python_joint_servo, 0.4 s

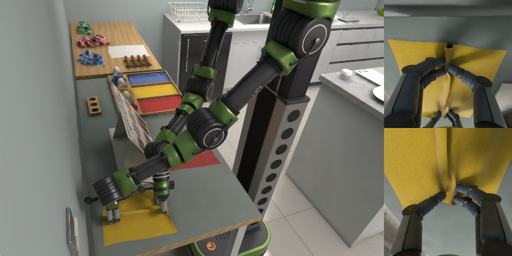R joints -43 24 56 33 -53 124, 467 198 815, 0 0 -100, -9 -100 0, 15, tips 0 -12 143, 12 24 145, -12 17 145. L joints 3 37 32 40 -80 70, 640 181 813, 0 0 -100, -10 -99 0, 1, tips 0 8 141, 12 -11 143, -12 -9 143. Torso joints 726. Base. Camera 659 824 1685, -34 -73 -60, -93 36 8
right.servo_j([-0.744, 0.416, 0.969, 0.572, -0.916, 2.162])
right.gripper.move(0.015)
right.move_thumb(0.000, -0.012, 0.143)
right.move_index(0.012, 0.024, 0.145)
right.move_middle(-0.012, 0.017, 0.145)
left.servo_j([0.052, 0.652, 0.563, 0.699, -1.390, 1.222])
left.gripper.move(0.001)
left.move_thumb(0.000, 0.008, 0.141)
left.move_index(0.012, -0.011, 0.143)
left.move_middle(-0.012, -0.009, 0.143)
torso.move(0.726)
base.move(0.000, 0.000, 0.000)

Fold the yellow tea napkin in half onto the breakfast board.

right.servo_j([-0.743, 0.418, 0.955, 0.584, -0.907, 2.148])
right.gripper.move(0.000)
right.move_thumb(0.000, -0.002, 0.140)
right.move_index(0.012, 0.010, 0.143)
right.move_middle(-0.012, 0.006, 0.143)
left.servo_j([0.053, 0.656, 0.553, 0.701, -1.387, 1.219])
left.gripper.move(0.012)
left.move_thumb(0.000, 0.015, 0.144)
left.move_index(0.012, -0.016, 0.146)
left.move_middle(-0.012, -0.014, 0.146)
